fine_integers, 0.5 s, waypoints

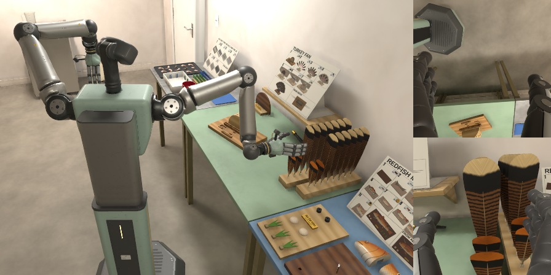R 85 -808 258, 35 -94 0, -94 -35 0, 121, tips 0 -70 145, 23 68 147, 0 68 147, -23 68 147. L 478 199 405, 0 0 -100, 99 16 0, 126, tips 0 76 145, 23 -74 147, 0 -74 147, -23 -74 147. Base. Camera -1206 -347 1120, 84 -3 -54, -2 -100 1
8531,-80787,25790,14642,-10212,14657,12069,0,-7028,14533,2303,6811,14691,0,6811,14692,-2303,6810,14692,47843,19938,40466,-20366,-23907,73,12610,0,7575,14485,2303,-7408,14653,0,-7408,14653,-2303,-7408,14653,0,0,0

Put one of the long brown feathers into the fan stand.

9568,-83833,25070,14638,-10227,14643,8948,0,-5574,14561,2303,4949,14702,0,4948,14702,-2303,5048,14702,47819,19960,40473,-20506,-23777,91,12610,0,7575,14485,2303,-7408,14653,0,-7408,14653,-2303,-7408,14653,-14,-11,4
